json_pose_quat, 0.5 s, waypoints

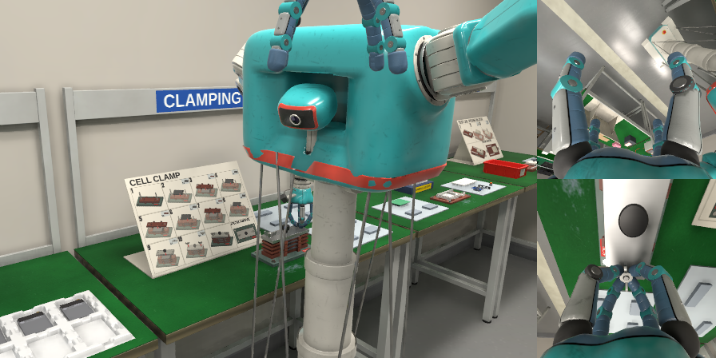R -262 -352 90, -1 0 -100, -65 -76 1, 11, tips 0 -15 123, 14 0 123, 0 9 123, -10 0 122. L 426 335 615, 0 0 -100, 0 -100 0, 126, tips 0 73 123, 73 0 123, 0 -73 123, -73 0 123. Base. Camera 778 636 614, -65 -72 -25, -75 67 2
{"right": {"position": [-0.262, -0.352, 0.090], "rotation": [0.002, 0.938, -0.347, -0.006], "gripper": 0.011, "thumb": [0.000, -0.015, 0.123], "index": [0.014, 0.000, 0.123], "middle": [0.000, 0.009, 0.123], "ring": [-0.010, 0.000, 0.122]}, "left": {"position": [0.426, 0.335, 0.615], "rotation": [0.000, -1.000, 0.000, 0.000], "gripper": 0.126, "thumb": [0.000, 0.073, 0.123], "index": [0.073, 0.000, 0.123], "middle": [0.000, -0.073, 0.123], "ring": [-0.073, 0.000, 0.123]}, "base": [0.000, 0.000, 0.000]}

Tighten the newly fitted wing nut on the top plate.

{"right": {"position": [-0.257, -0.349, 0.088], "rotation": [0.000, 0.722, -0.691, -0.002], "gripper": 0.000, "thumb": [0.000, -0.004, 0.117], "index": [-0.002, -0.002, 0.114], "middle": [-0.001, -0.008, 0.113], "ring": [0.002, -0.002, 0.116]}, "left": {"position": [0.427, 0.336, 0.615]}}
